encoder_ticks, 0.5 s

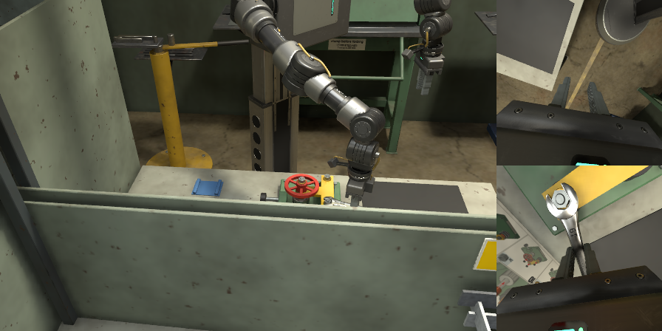R joints 77 13 -108 32 -68 11 82, 651 -284 109, -1 1 -100, -52 85 1, 19. L joints 116 10 -126 98 -56 21 -126, 536 120 329, 0 0 -100, -85 53 0, 33. Torso joints 905. Camera 1296 -1086 1019, -67 44 -60, 57 82 -4
2920,2197,820,2417,1277,2170,2979,19,3368,2164,610,3158,1414,2292,613,33,905

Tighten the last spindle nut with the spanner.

2916,2189,827,2372,1272,2171,3018,0,3368,2162,610,3157,1414,2293,613,33,905
